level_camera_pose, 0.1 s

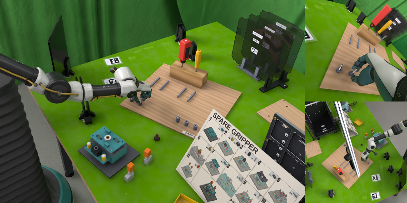R -29 1044 1215, 0 100 1, 73 0 68, 16, tips 15 31 125, 24 62 126, 7 63 126, -10 40 66, -21 39 60. Base. Camera 1088, 2 66 75, 100 -3 0
R493761554500600501573500568016t500500500i500500500m500500500r500500500l500500500 B500500500

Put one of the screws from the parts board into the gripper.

R493761553500600501573500568005t500506500i500494500m500494500
